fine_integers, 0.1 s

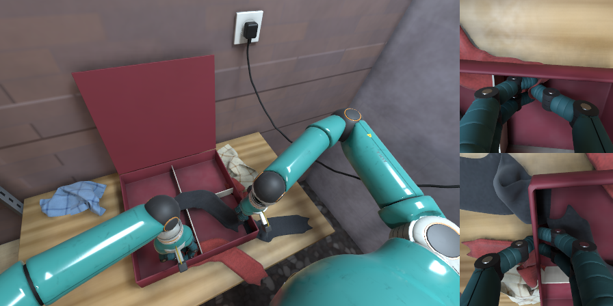R 392 -3 788, 20 -3 -98, 4 100 -2, 0, tips 0 -7 145, 12 8 146, -12 8 146. L 354 227 788, -9 -6 -99, 2 100 -6, 0, tips 0 2 140, 12 -7 145, -12 -7 145. Base. Camera 149 236 1447, 56 -34 -75, -43 -90 8
39244,-293,78803,560,29343,-353,0,0,-681,14451,1151,750,14644,-1151,780,14639,35393,22696,78812,-385,-30554,911,0,0,222,14016,1151,-681,14486,-1152,-740,14513,0,0,0

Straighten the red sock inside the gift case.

39216,-302,78771,558,29339,-387,0,0,2202,12479,1151,-1913,13164,-1152,-1833,13182,35049,22194,79812,-388,-30552,913,0,0,-1762,12777,1151,1504,13274,-1152,1451,13307,0,5,0
